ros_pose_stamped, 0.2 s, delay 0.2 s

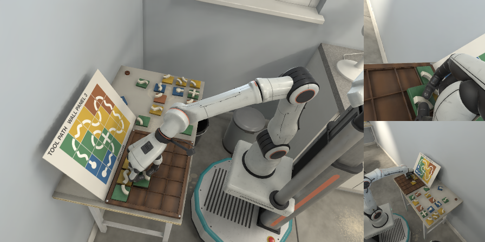R 512 362 37, 2 5 -100, 57 82 5, 0, tips 24 51 154, 26 80 156, 9 64 89, -14 60 79, -31 60 72. Base. Camera 312 756 930, 14 -62 -77, -93 -35 11
pose: {position: {x: 0.5119, y: 0.3625, z: 0.0371}, orientation: {x: 0.300, y: 0.954, z: 0.025, w: 0.001}}
gripper: {position: 0.0000}
thumb: {thumb_x: 0.0245, thumb_y: 0.0511, thumb_z: 0.1542}
index: {index_x: 0.0259, index_y: 0.0799, index_z: 0.1562}
middle: {middle_x: 0.0090, middle_y: 0.0638, middle_z: 0.0890}
ring: {ring_x: -0.0140, ring_y: 0.0604, ring_z: 0.0793}
little: {little_x: -0.0312, little_y: 0.0596, little_z: 0.0723}
base: {forward: 0.0000, left: 0.0000, turn_left: 0.000}

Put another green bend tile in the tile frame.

pose: {position: {x: 0.5116, y: 0.3627, z: 0.0222}, orientation: {x: 0.308, y: 0.951, z: 0.024, w: 0.001}}
thumb: {thumb_x: 0.0254, thumb_y: 0.0572, thumb_z: 0.1519}
index: {index_x: 0.0271, index_y: 0.0731, index_z: 0.1530}
middle: {middle_x: 0.0090, middle_y: 0.0639, middle_z: 0.0889}
ring: {ring_x: -0.0142, ring_y: 0.0608, ring_z: 0.0789}
little: {little_x: -0.0307, little_y: 0.0596, little_z: 0.0723}
base: {forward: 0.0002, left: 0.0001, turn_left: 0.000}
